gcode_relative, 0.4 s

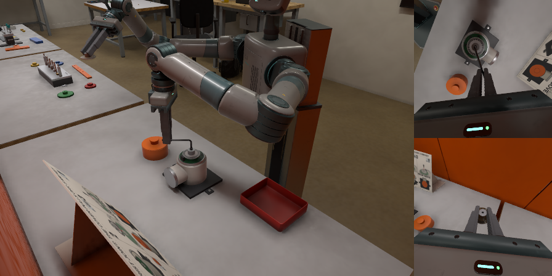R 794 -102 328, 62 56 -56, 67 -74 0, 22. L 563 357 160, 2 4 -100, 41 91 4, 7. Base. Camera 664 1176 665, -23 -82 -52, -96 27 0

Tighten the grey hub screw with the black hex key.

T1 G91 G1 X0.1 Y0.9 Z0.0 A0.0 B0.0 C0.0 S0.0
T2 G91 G1 X1.7 Y1.7 Z-2.1 A-0.5 B0.2 C3.1 S0.5
M100 (base) -0.1 0.0 0.0
